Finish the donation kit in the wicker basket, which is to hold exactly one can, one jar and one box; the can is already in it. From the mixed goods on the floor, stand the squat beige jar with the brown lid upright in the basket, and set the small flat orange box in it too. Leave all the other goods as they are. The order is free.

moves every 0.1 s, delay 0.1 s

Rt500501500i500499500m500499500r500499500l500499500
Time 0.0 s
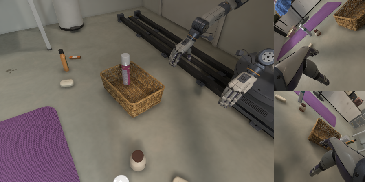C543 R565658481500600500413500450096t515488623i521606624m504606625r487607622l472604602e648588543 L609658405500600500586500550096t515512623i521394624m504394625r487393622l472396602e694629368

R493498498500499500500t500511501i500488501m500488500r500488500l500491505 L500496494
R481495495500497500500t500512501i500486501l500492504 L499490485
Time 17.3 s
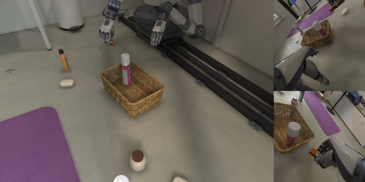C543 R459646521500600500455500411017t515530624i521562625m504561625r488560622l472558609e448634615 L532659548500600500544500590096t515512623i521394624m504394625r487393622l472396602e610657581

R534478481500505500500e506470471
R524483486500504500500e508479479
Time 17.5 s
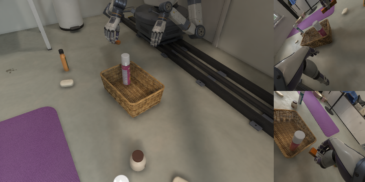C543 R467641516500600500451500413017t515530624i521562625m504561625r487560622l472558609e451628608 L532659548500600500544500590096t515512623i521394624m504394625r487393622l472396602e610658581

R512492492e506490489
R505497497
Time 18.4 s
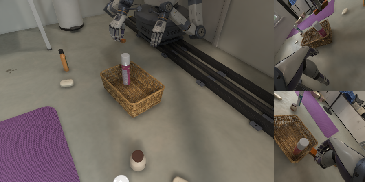C543 R474636511500600500447500415017t515530624i521562625m504561625r487559622l472558609e454622601 L532659547500600500545500589096t515512623i521394624m504394625r487393622l472396602e610658579

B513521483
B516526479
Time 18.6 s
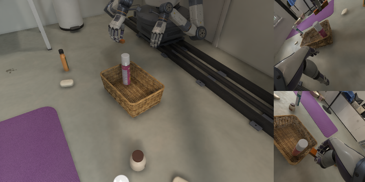C543 R473636509500600500445500416017t515530624i521562625m504561625r487559622l472558609e454622600 L532658543500600500547500588096t515512623i521394624m504394625r487393622l472396602e611658575

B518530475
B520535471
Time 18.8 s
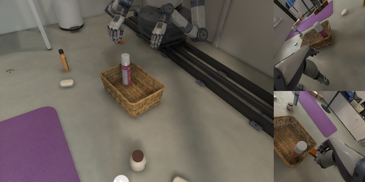C543 R472636506500600500442500418017t515530624i521562625m504561625r487559622l472558609e456622598 L532659538500600500550500587096t515512623i521394624m504394625r487393622l472396602e612658568

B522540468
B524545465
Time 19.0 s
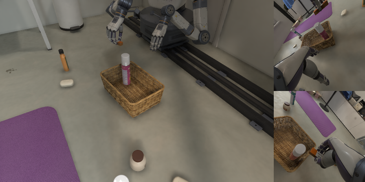C543 R470636503500600500439500421017t515530624i521562625m504561625r487559622l472558609e458622595 L531658532500600500554500584096t515512623i521394624m504394625r487393622l472396602e613658558

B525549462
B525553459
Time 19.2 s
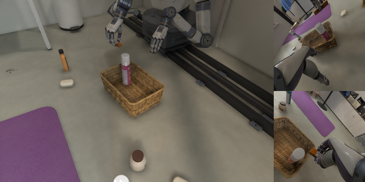C543 R469636498500600500435500424017t515530624i521562625m504561625r487559622l472558609e462622591 L531659524500600500558500581096t515512623i521394624m504394625r487393622l472396602e614658547

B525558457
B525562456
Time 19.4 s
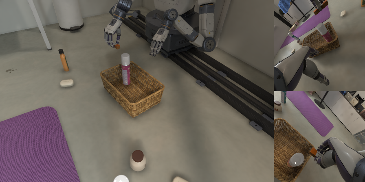C543 R467636494500600500430500428017t515530624i521562625m504561625r487559622l472558609e466622587 L531659516500600500563500578096t515512623i521394624m504394625r487393622l472396602e615658533

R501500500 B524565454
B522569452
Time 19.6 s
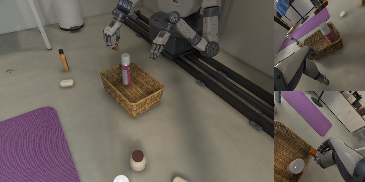C543 R466636488500600500426500433017t515530624i521562625m504561625r487559622l472558609e471622582 L532659506500600500568500573096t515512623i521394624m504394625r487393622l472396602e616658519

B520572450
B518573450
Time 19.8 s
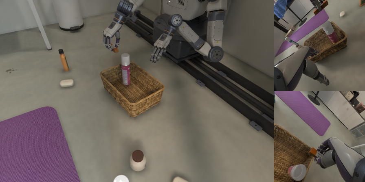C543 R467636484500600500421500439017t515530624i521562625m504561625r487559622l472558609e477622576 L533659497500600500573500568096t515512623i521394624m504394625r487393622l472396602e617658503

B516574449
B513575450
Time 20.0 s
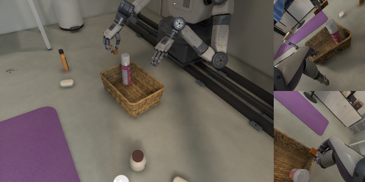C543 R467636479500600500417500445017t515530624i521562625m504561625r487559622l472558609e484622571 L534659487500600500578500563096t515512623i521394624m504394625r487393622l472396602e619658488

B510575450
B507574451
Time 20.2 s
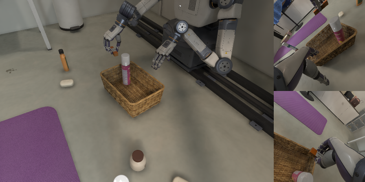C543 R468636475500600500413500451017t515530624i521562625m504561625r487559622l472558609e492622565 L536659478500600500582500557096t515512623i521394624m504394625r487393622l472396602e620658472

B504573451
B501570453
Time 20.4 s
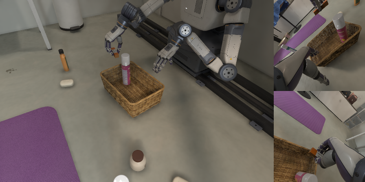C543 R470636472500600500409500458017t515530624i521562625m504561625r487559622l472558609e500622560 L538659470500600500586500551096t515512623i521394624m504394625r487393622l472396602e621658458

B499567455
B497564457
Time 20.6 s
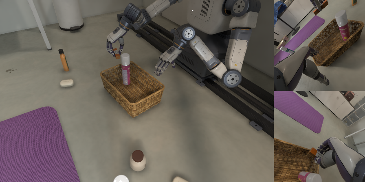C543 R473636469500600500407500464017t515530624i521562625m504561625r487559622l472558609e508622555 L540659463500600500590500544096t515512623i521394624m504394625r487393622l472396602e622658444

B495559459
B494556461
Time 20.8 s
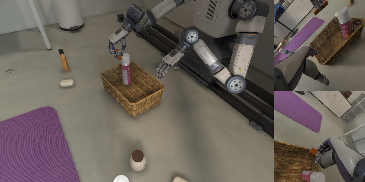C543 R475636467500600500405500470017t515530624i521562625m504561625r487559622l472558609e516622550 L542659457500600500592500539096t515512623i521394624m504394625r487393622l472396602e623658432

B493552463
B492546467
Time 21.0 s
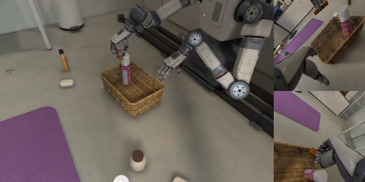C543 R478636466500600500403500475017t515530624i521562625m504561625r487559622l472558609e524622546 L544659451500600500594500534096t515512623i521394624m504394625r487393622l472396602e623658422

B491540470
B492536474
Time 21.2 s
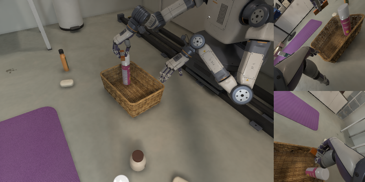C543 R481636465500600500402500480017t515530624i521562625m504561625r487559622l472558609e530622542 L546659447500600500596500529096t515512623i521394624m504394625r487393622l472396602e623658414

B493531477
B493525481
